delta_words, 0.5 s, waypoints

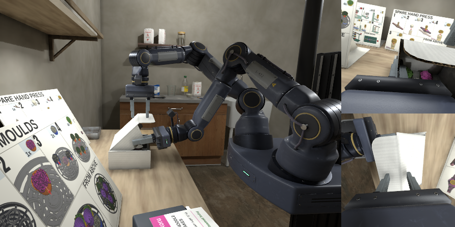R -119 163 890, 1 100 0, -99 1 -15, 47. L -121 245 788, -96 17 -20, -22 -7 97, 3. Base. Camera 346, 1 17 99, 100 -3 0

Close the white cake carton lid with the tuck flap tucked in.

R down 8 tipleft 1 close 1 L right 1 up 1 away 1 tipaway 0 open 2
